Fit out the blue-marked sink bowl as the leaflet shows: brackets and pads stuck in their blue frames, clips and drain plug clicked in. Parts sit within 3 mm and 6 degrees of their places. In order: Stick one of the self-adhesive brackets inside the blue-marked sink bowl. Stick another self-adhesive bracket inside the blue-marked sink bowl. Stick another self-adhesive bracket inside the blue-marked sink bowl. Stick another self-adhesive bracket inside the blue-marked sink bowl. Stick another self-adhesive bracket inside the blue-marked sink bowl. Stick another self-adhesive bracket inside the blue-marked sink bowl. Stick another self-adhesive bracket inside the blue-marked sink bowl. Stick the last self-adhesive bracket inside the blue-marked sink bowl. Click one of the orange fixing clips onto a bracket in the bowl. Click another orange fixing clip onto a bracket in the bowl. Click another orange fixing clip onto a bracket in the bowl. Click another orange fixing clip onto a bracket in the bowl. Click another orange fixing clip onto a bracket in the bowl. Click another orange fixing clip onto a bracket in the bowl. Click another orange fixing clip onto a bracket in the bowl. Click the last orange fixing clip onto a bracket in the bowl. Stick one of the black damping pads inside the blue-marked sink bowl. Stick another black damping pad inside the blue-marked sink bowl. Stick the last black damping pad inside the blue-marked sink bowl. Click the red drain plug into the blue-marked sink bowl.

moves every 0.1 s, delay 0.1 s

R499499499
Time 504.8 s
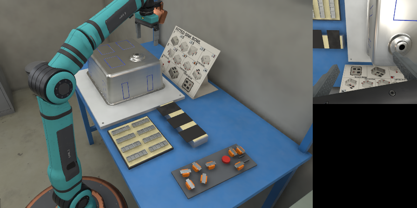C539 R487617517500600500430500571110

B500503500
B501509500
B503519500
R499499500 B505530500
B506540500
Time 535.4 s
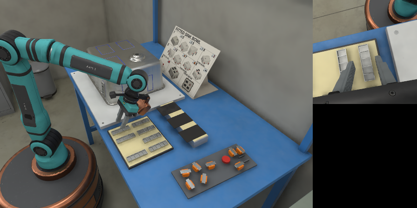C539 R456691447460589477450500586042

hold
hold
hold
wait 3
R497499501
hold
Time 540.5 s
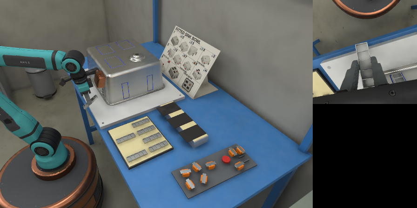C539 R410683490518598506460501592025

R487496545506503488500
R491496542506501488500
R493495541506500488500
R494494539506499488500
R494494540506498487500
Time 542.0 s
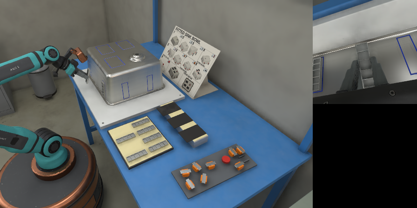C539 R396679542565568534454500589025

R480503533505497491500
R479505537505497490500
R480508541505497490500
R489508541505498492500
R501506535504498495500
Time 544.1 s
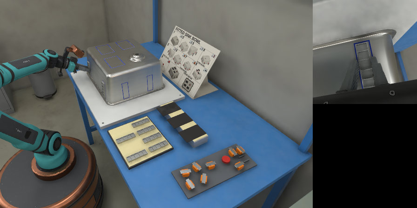C539 R394683565573553543449500586025

hold
R501499501500500500514
R501499501500500500511
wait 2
R498500499
R496500498
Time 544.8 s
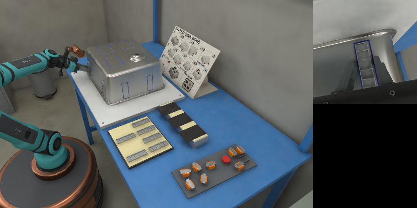C539 R394683565573553543450500586036

R492500496
R489499494
R488499493
R490499493
R493499495
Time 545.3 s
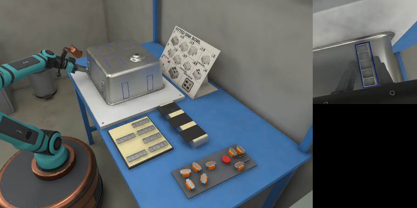C539 R390683563573553543450500586036

hold
hold
hold
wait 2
R495494496500500500506
R494488489499501502500
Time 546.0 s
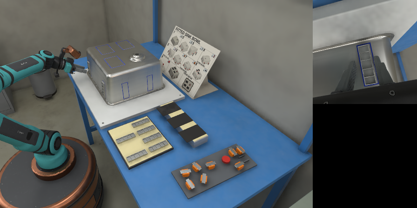C539 R389683562573553543450500586042

R501481477497502506500
R512480467494504510500
R520482464494505512500
R522487467494505512500
R523490470494504511500
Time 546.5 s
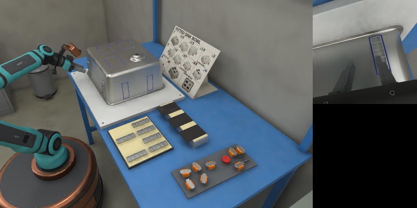C539 R393676550568564536453500589042

R523490471494504511500
R522489470494504511500
R522488470495504511500
R522489469495504510500
R522491468495504510500
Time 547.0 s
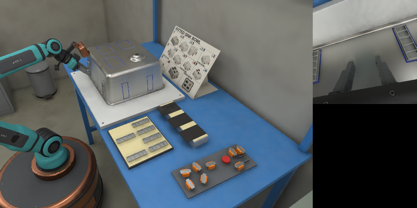C539 R404671536556579526459499591042

R521491468494503510500
R521492468494503511500
R521492466494503511500
R521493464495503512500
R521493462495503512500
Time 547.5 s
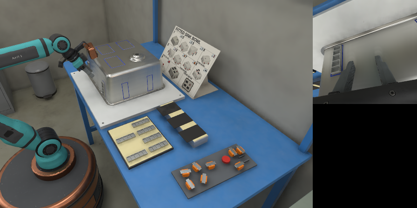C539 R412668523544588519462499593042

R522494460494502513500
R524496458493501513500
R526498454493501514500
R529501450493500516500
R531504446493499517500
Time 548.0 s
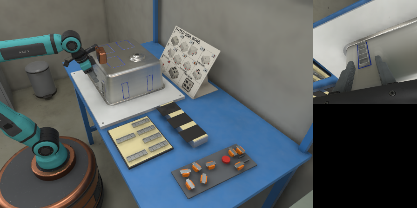C539 R423666502524597510464499593042

R533507445492498518500
R534510444491497518500
R534513444491497518500
R535515443491496518500
R535516442491496517500
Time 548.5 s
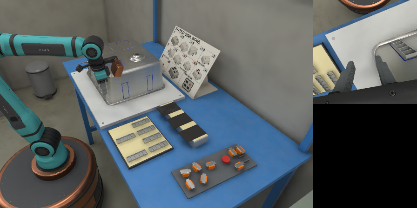C539 R438670478497600499460499592042

R535516441491495517500
R534516441491495516500
R534516442491496516500
R534518443491496515500
R532521445491496515500
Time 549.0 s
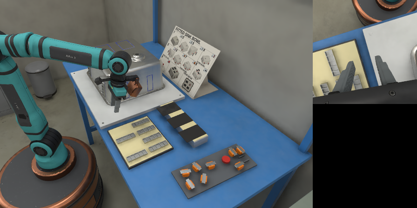C539 R452677455475596488454499589042

R526525450492496513500
R519529457493497511500
R510530469495498507500
R504529480496498504500
R500522491
